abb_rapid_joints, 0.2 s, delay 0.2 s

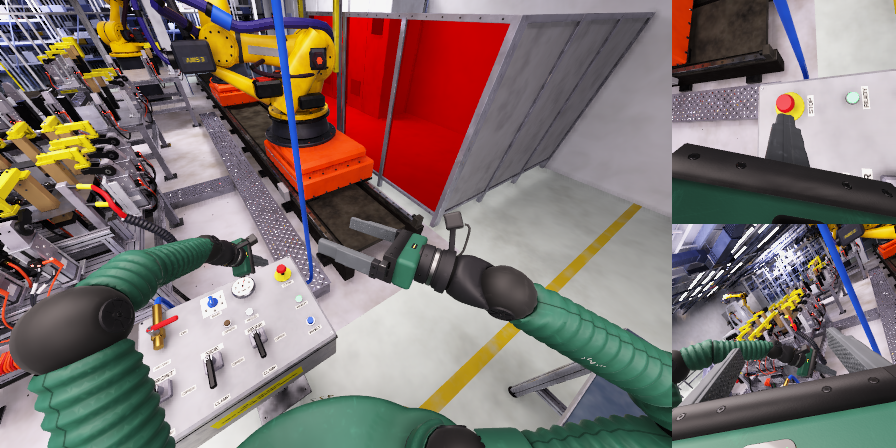R joints 100 77 136 141 125 -21 29, 399 -80 1438, 65 76 -7, 70 -63 -33, 110. L joints 19 37 19 94 24 29 68, 635 153 1089, 40 -34 -85, -91 -14 -38, 0. Torso joints 755. Camera 114 -16 1746, 71 -13 -69, -18 -98 0
T_ROB_R: MoveAbsJ [99.7,77.4,136.2,140.6,125.5,-20.5,28.7], vmax, fine, tool0;
T_ROB_R: g_MoveTo 110.0;
T_ROB_L: MoveAbsJ [19.5,37.4,18.9,94.5,24.3,29.1,67.9], vmax, fine, tool0;
T_ROB_L: g_MoveTo 0.0;
Set_torso [755.0];

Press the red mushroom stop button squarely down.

T_ROB_R: MoveAbsJ [99.6,77.6,136.2,140.6,125.5,-20.6,28.6], vmax, fine, tool0;
T_ROB_L: MoveAbsJ [-4.4,45.3,0.6,83.7,10.0,25.1,82.1], vmax, fine, tool0;
